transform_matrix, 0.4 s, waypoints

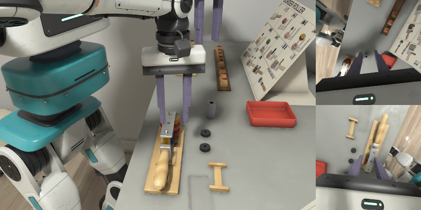R 417 -14 923, 0 0 -100, -87 -50 0, 42. L 399 239 1040, 0 0 -100, 60 80 0, 42. Base. Camera 665 -502 1272, -44 74 -50, 87 49 -4
right matrix: 0.496 -0.868 0.000 0.417 -0.868 -0.496 0.002 -0.014 -0.002 -0.001 -1.000 0.923; gripper: 0.042
left matrix: -0.801 0.599 0.002 0.399 0.599 0.801 0.001 0.239 -0.001 0.002 -1.000 1.040; gripper: 0.042
base: 0.000 0.000 0.000

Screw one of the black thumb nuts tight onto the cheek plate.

right matrix: 0.912 -0.409 0.000 0.474 -0.409 -0.912 -0.001 0.017 0.000 0.001 -1.000 0.901
left matrix: -0.801 0.599 0.001 0.399 0.599 0.801 0.000 0.240 -0.001 0.001 -1.000 1.039
base: -0.001 0.000 0.000
